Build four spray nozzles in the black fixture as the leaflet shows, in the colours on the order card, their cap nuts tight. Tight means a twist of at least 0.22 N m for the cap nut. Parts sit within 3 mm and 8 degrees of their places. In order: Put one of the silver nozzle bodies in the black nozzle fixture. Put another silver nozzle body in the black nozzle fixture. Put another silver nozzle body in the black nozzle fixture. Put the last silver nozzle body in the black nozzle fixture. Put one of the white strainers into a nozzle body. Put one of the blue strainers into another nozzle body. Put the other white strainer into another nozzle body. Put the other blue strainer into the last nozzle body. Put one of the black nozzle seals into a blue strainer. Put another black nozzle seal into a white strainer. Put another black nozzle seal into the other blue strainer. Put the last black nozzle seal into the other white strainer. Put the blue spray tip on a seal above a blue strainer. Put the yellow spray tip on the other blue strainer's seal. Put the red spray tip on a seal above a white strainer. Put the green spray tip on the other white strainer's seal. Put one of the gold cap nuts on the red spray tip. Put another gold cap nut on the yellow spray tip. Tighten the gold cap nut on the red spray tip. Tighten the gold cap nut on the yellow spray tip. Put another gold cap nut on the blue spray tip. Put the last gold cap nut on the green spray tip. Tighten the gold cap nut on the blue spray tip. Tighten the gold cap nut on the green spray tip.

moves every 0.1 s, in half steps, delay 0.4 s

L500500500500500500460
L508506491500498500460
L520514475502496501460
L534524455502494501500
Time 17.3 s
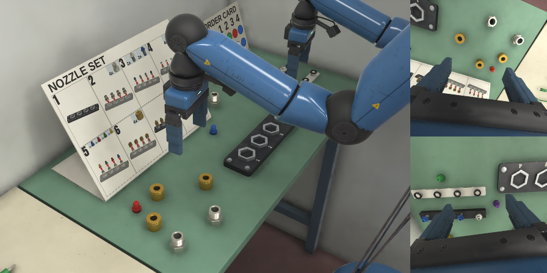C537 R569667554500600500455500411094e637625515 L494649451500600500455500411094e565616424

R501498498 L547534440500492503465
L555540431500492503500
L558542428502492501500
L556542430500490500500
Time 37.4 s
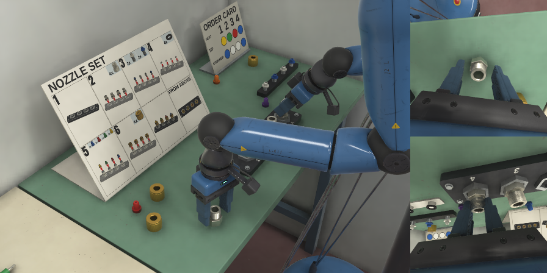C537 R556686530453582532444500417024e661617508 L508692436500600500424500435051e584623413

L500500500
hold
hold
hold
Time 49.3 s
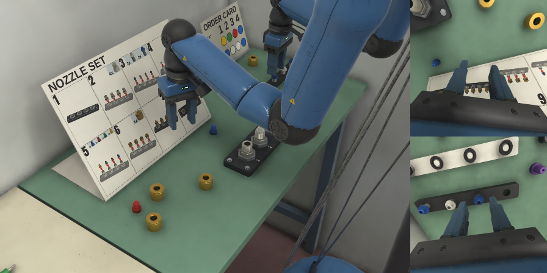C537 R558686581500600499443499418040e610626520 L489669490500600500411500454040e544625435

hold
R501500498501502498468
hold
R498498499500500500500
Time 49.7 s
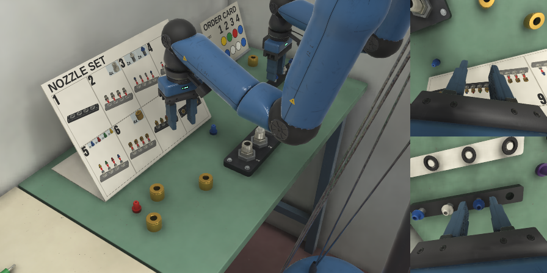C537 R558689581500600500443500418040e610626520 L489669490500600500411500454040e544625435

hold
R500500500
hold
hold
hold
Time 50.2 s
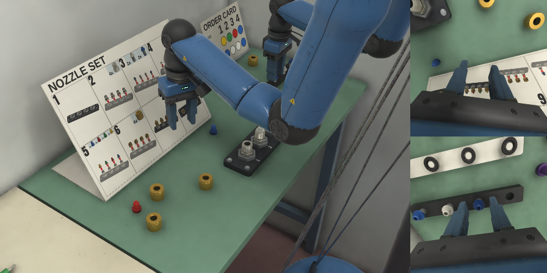C537 R558689580500600500442500418030e610626520 L489669490500600500411500454040e544625435

R500488500500500500497
R500466497500500500497
R496446486500500500497
R489434467500500500497
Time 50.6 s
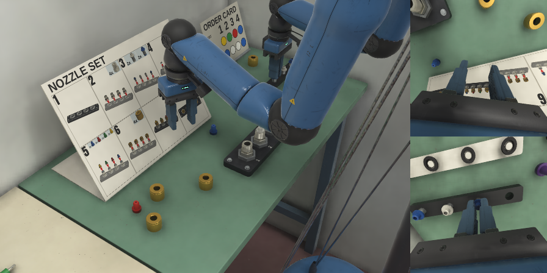C537 R558689580500600500443500418011e610626520 L489669490500600500411500454040e544625435

R482440444500500500504
R475460422
R470480410
R471490405
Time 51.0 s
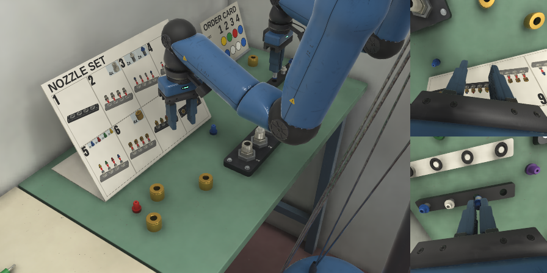C537 R557679577500600500443500418011e611626518 L489669490500600500411500454040e544625435

R470492404
R470494404
R470494404
R470494404
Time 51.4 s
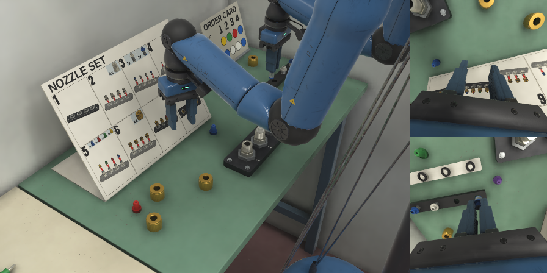C537 R551672558500600501443501418011e615627512 L489669490500600500411500454040e544625435

R468494403
R468494403
R468494403
R467494404
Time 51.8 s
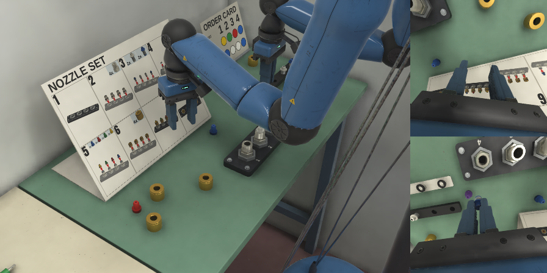C537 R545671537500600501443501418011e618627510 L489669490500600500411500454040e544625435

R468492406
R470492404
R468494403
R470498404
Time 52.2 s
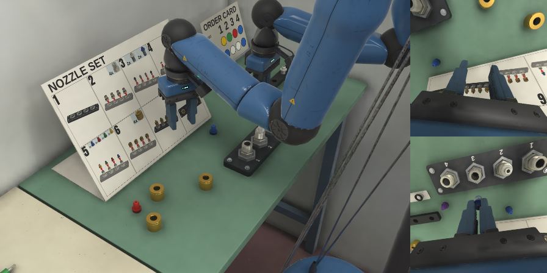C537 R538669516500600501443501418011e616627509 L489669490500600500411500454040e544625435

R474508424
R484524454
R493526481
R498514493
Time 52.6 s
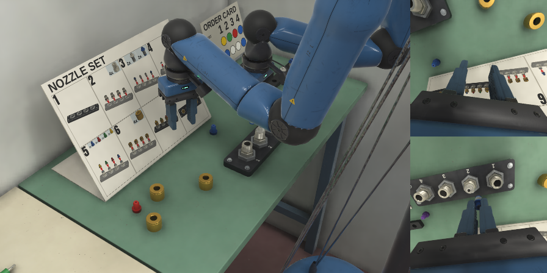C537 R531668495500600501443501418011e608626507 L489669490500600500411500454040e544625435

hold
hold
hold
R500510500
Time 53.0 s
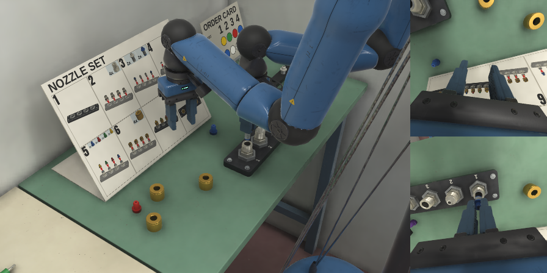C537 R529672489500600500443500418011e606626506 L489669490500600500411500454040e544625435

R503520500
R503526500
R502528501
R502530501
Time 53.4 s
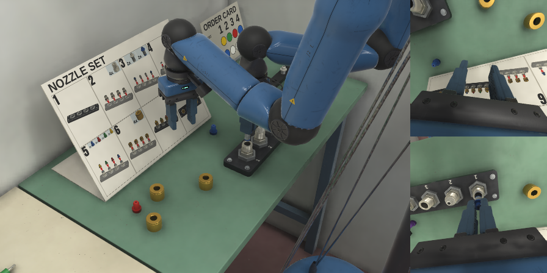C537 R529673489500600500443500418011e606626506 L489669490500600500411500454040e544625435

R500530500
R500518500
hold
hold
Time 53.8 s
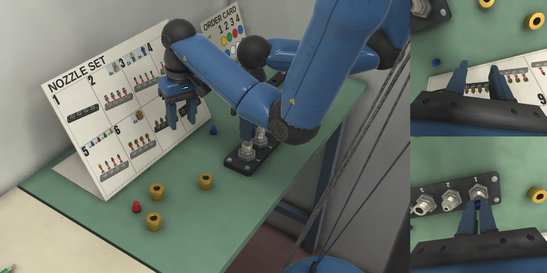C537 R530680489500600500443500418011e607626506 L489669490500600500411500454040e544625435

R500502500500500500529
hold
hold
hold
hold
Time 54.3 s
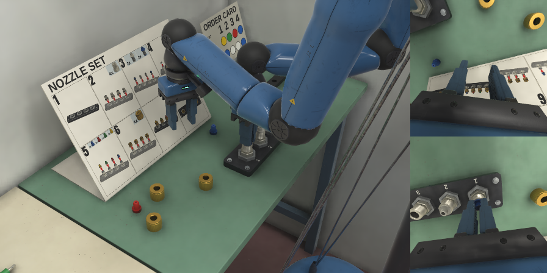C537 R530682489500600500443500418011e607626506 L489669490500600500411500454040e544625435

hold
R501486498
R502462501
R507456522
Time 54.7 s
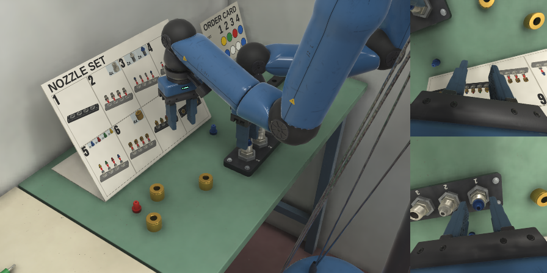C537 R529682489500600500443500418040e607626506 L489669490500600500411500454040e544625435

R521470558500504500500
R531488586501506498500
R536500598501506498500
R538506600500508500500
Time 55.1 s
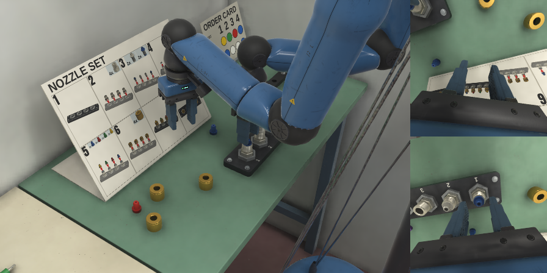C537 R530676491500600500443500418040e608626507 L489669490500600500411500454040e544625435

R538508600500508500500
R535510600503506500500
R535510600503506500500
R536508601503508500500
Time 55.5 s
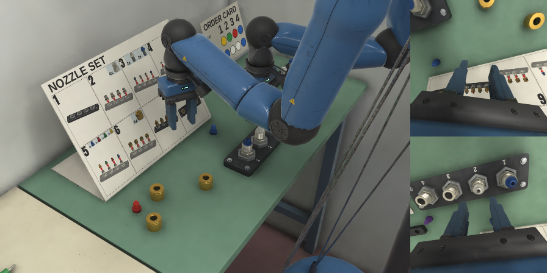C537 R538675511500600499438500421040e617627509 L489669490500600500411500454040e544625435

R536508601503508500500
R536510601500508500500
R536510601500508500500
R535508603503506500500
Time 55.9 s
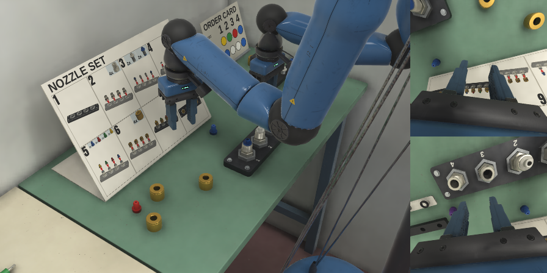C537 R546677533500600500434500425040e621627509 L489669490500600500411500454040e544625435

R535508603503506500500
R536508601501508498500
R536508601501508498500
R535508603503506500500
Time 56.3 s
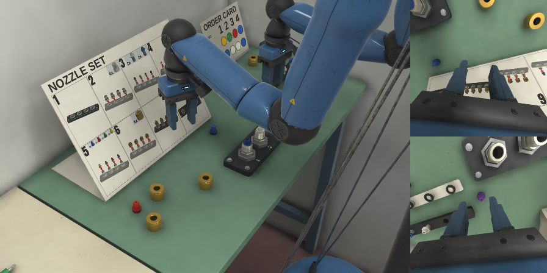C537 R553679555500600499430499429040e619627510 L489669490500600500411500454040e544625435

R535508603503506500500
R531508589501506498500
R524506566501506498500
R514502542
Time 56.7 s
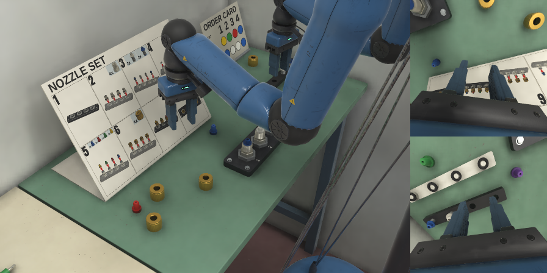C537 R561681578500600499426499433040e613626517 L489669490500600500411500454040e544625435

hold
R502498504
hold
hold
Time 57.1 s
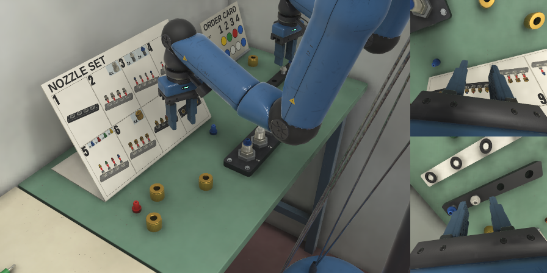C537 R567682593500600499424500435040e609625525 L489669490500600500411500454040e544625435

R498514499
R500528500
R500532500
R500528500
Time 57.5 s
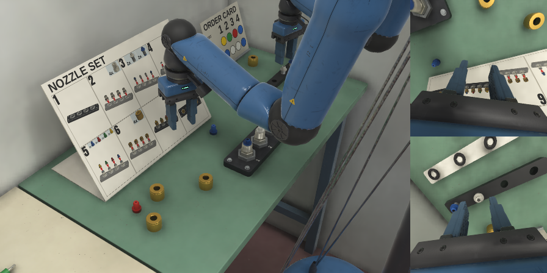C537 R567682593500600500424500435040e609625526 L489669490500600500411500454040e544625435

R500516500
hold
hold
R501500498500500500468
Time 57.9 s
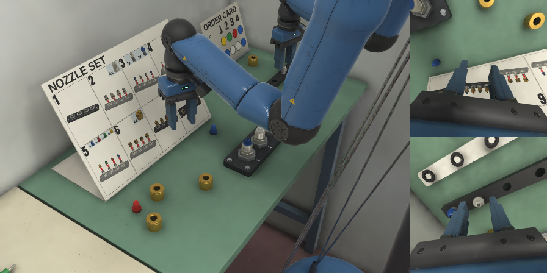C537 R567689593500600500424500435040e609625526 L489669490500600500411500454040e544625435

hold
hold
hold
hold
hold
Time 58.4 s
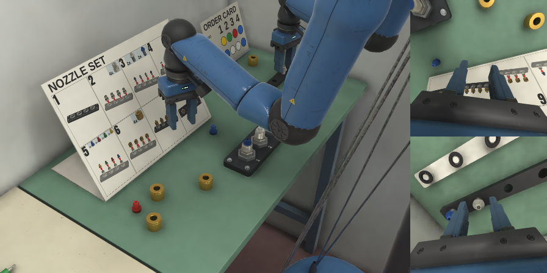C537 R567689593500600500424500435040e609625526 L489669490500600500411500454040e544625435

hold
hold
R500496500500500500497
R498476499500500500497
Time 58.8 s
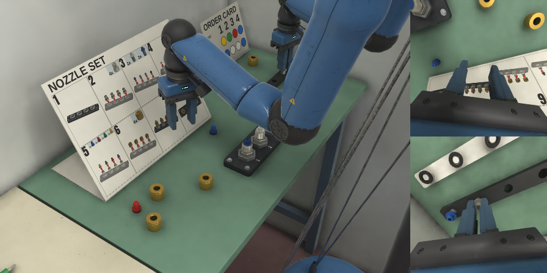C537 R567689593500600500424500435011e609625526 L489669490500600500411500454040e544625435

R500452494500500500497
R494434479500500500497
R489426458500500500504
R484444430
R479470409
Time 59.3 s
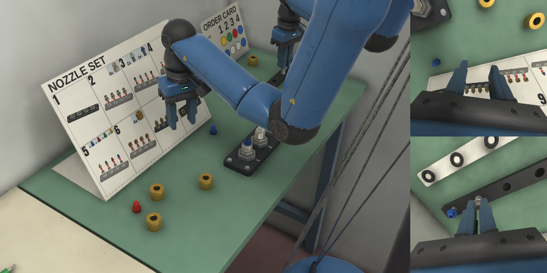C537 R567684593500600500424500435011e609625525 L489669490500600500411500454040e544625435

R475488401
R475498398
R475502398
R475504398
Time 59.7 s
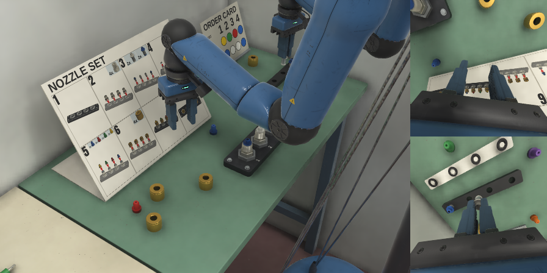C537 R563672579500600501424501435011e613626517 L489669490500600500411500454040e544625435

R475504398
R475502395
R475502395
R475504398
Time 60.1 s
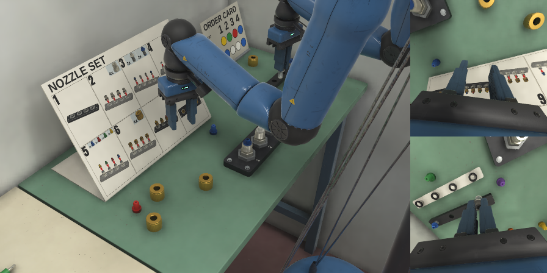C537 R558672556500600501424501435011e620627509 L489669490500600500411500454040e544625435

R475504398
R475502401
R481502422
R487502446
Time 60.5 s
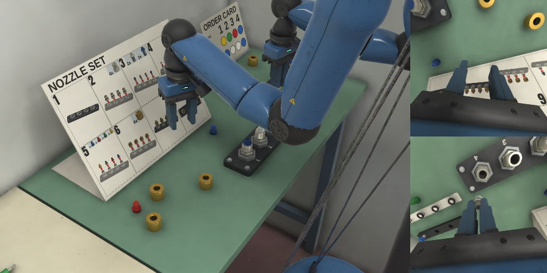C537 R552672534500600501424501435011e626627507 L489669490500600500411500454040e544625435

R493502472
R498500490
hold
R500500500
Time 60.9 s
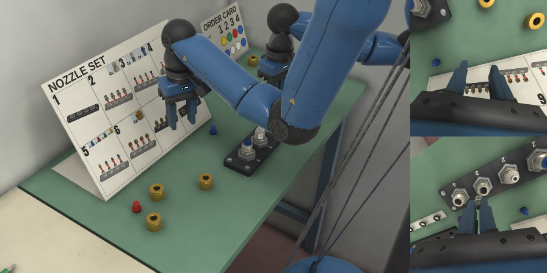C537 R548672517500600500424500435011e626627508 L489669490500600500411500454040e544625435

R500502500
R501510498
R501520498
R501526498
R500530500
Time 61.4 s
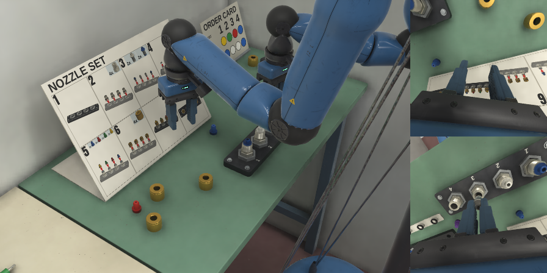C537 R548672516500600500424500435011e626627509 L489669490500600500411500454040e544625435

R500532500
R500530500
R501516498
R501504498
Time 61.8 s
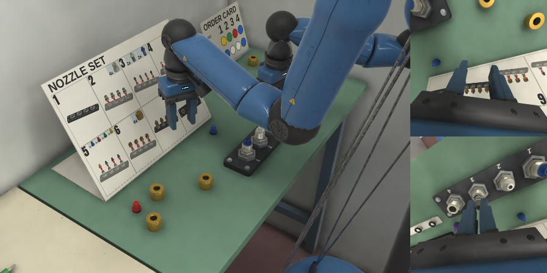C537 R548677515500600500424500435011e627627509 L489669490500600500411500454040e544625435

hold
hold
R500500500
hold
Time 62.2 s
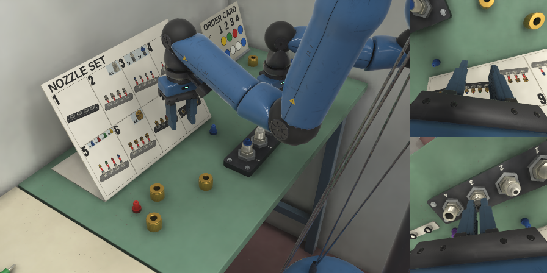C537 R548682515500600500424500435011e627627509 L489669490500600500411500454040e544625435

hold
hold
R500500500500500500529
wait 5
R500490500
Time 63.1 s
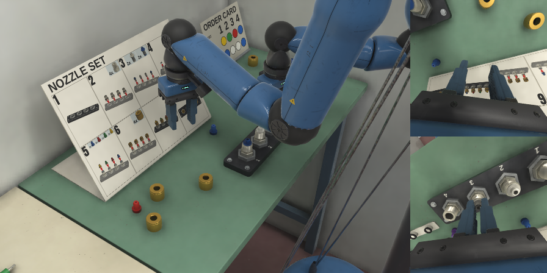C537 R548682515500600500424500435027e627627509 L489669490500600500411500454040e544625435

R502470501
R505460515500504500500
R514468547500512500500
R525482575500520500500
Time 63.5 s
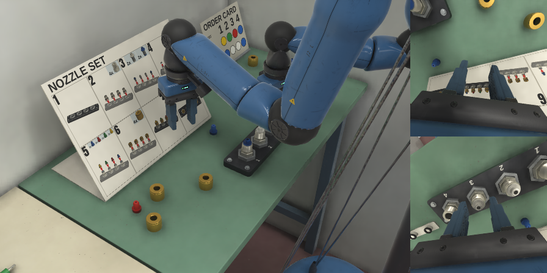C537 R548681515500600500424500435040e627627509 L489669490500600500411500454040e544625435

R530498590501522498500
R529508597501524498500
R529510597502524501500
R530510599502524501500
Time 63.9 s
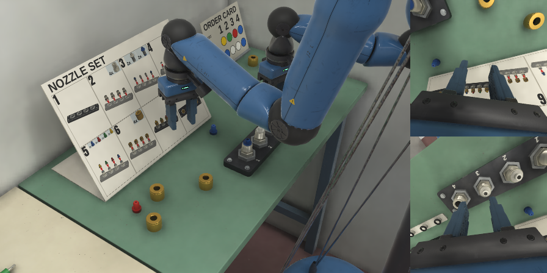C537 R551674525500600499418500442040e628626507 L489669490500600500411500454040e544625435

R530510599501524498500
R530508599501526498500
R530510599503526500500
R529510600503524500500
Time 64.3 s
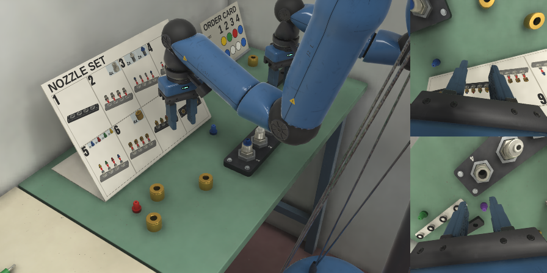C537 R558676546499600499409499458040e626627505 L489669490500600500411500454040e544625435

R529510600501524498500
R530510599501524498500
R530508599501524498500
R530508599501524498500
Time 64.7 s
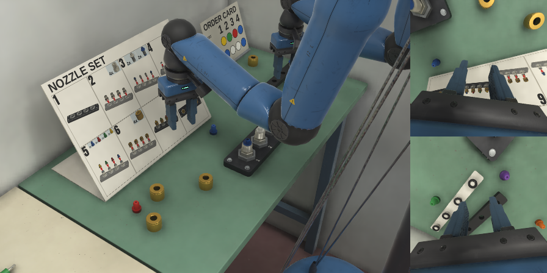C537 R564678568499600499403499476040e619627510 L489669490500600500411500454040e544625435

R529508597503524500500
R526508589503522500500
R520506568501518498500
R514504544501512498500
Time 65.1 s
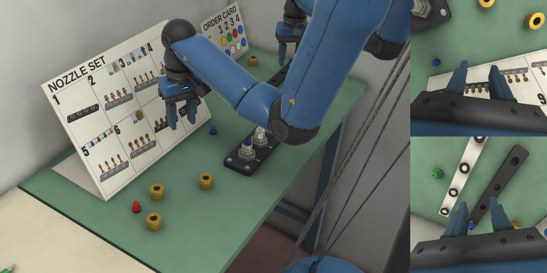C537 R571681589500600499400500494040e612626522 L489669490500600500411500454040e544625435

R506500521
hold
hold
hold
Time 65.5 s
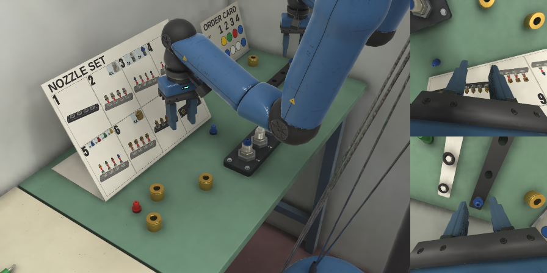C537 R575682605500600500400500508040e609623532 L489669490500600500411500454040e544625435

hold
R500514500
R501528498
R501532498
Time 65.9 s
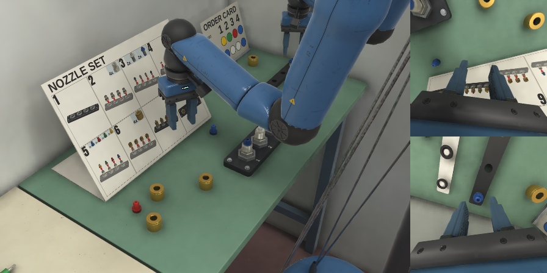C537 R575682605500600500400500508040e609623533 L489669490500600500411500454040e544625435

R501528498
R500516500
hold
R500500500
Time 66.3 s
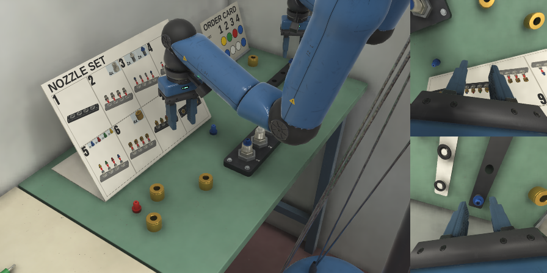C537 R576687605500600500400500508040e609623533 L489669490500600500411500454040e544625435

hold
R501500498500500500468
hold
hold
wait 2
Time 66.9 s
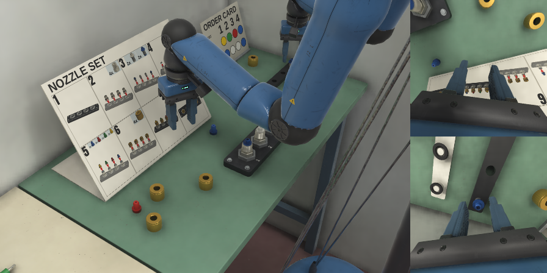C537 R576689605500600500400500508040e609623533 L489669490500600500411500454040e544625435

hold
R500496500
R498476499500500500497
R498454496500500500497
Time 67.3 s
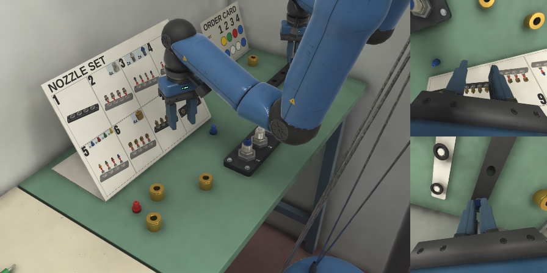C537 R576689605500600500400500508011e609623533 L489669490500600500411500454040e544625435

R495436482500494500497
R492426464500486500497
R488442441500476500504
R481466422497470500500
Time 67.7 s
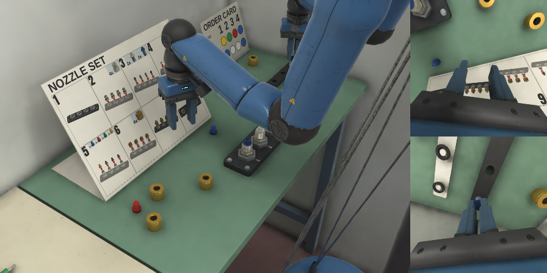C537 R575684605500600500400500508011e609623532 L489669490500600500411500454040e544625435

R479486412497466500500
R479498412500466500500
R479502412500466500500
R479502412499464502500
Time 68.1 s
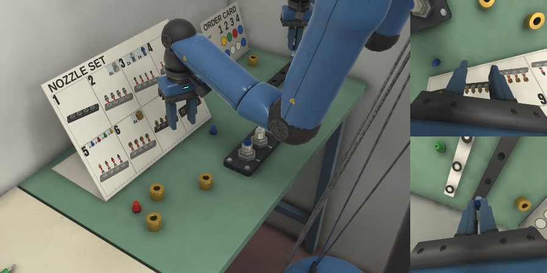C537 R572672593500600500400500492011e611625524 L489669490500600500411500454040e544625435

R479502412499464502500
R479502412500466500500
R479500412498466499500
R479500412497466500500
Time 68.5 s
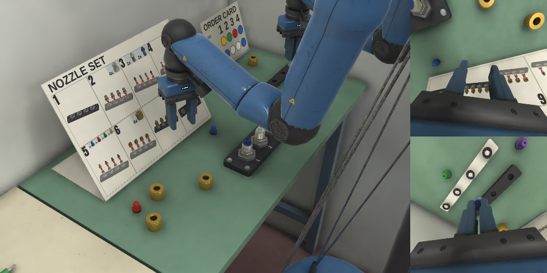C537 R568671573500600501406500465011e617627512 L489669490500600500411500454040e544625435

R479502412499466502500
R477502414499466502500
R479502415499466502500
R482502418497466500500
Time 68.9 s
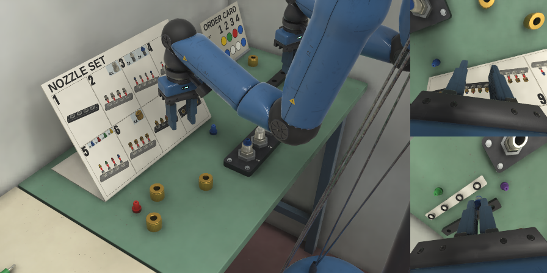C537 R563672554500600501418501442011e625627505 L489669490500600500411500454040e544625435

R483500434497474500500
R489500455500482500500
R494502476
hold
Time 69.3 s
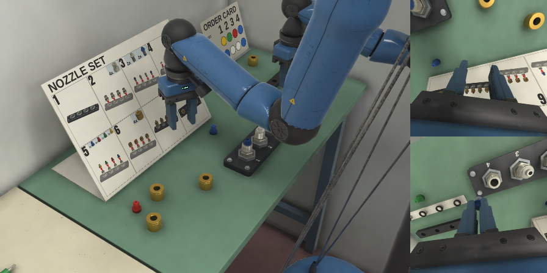C537 R559672535500600501436500423011e632626504 L489669490500600500411500454040e544625435

R500500500497500500500
hold
R500500500500500500500
R500502500
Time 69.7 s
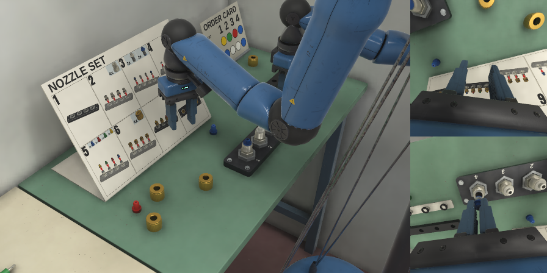C537 R557672529500600501443501418011e633626505 L489669490500600500411500454040e544625435

R501510498
R503520500
R503526500
R500528500
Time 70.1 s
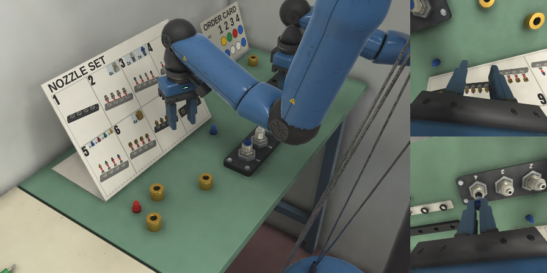C537 R557672529500600500443500418011e633626505 L489669490500600500411500454040e544625435

R500530500
R500530500
R500518500
hold
